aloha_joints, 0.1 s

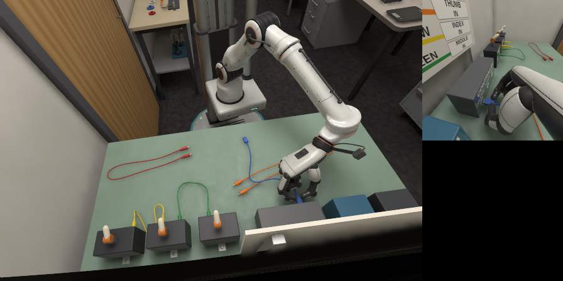R joints -16 31 82 -75 81 128, 777 1 35, 55 -11 -83, -21 -98 -1, 3, tips 24 49 155, 26 81 158, 9 65 88, -15 62 78, -32 60 71. Torso joints 287. Base. Camera 927 -283 748, -56 8 -82, 27 96 -9
[-0.272, 0.533, 1.431, -1.316, 1.416, 2.227, 0.02, 0.024, 0.049, 0.155, 0.026, 0.081, 0.158, 0.009, 0.065, 0.088, -0.015, 0.062, 0.078, -0.032, 0.060, 0.071, 0.287, 0.000, 0.000, 0.000]

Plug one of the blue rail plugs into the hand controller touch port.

[-0.271, 0.542, 1.417, -1.317, 1.416, 2.225, 0.00, 0.026, 0.059, 0.151, 0.028, 0.070, 0.152, 0.009, 0.064, 0.088, -0.015, 0.062, 0.078, -0.031, 0.060, 0.071, 0.287, 0.000, 0.000, 0.000]
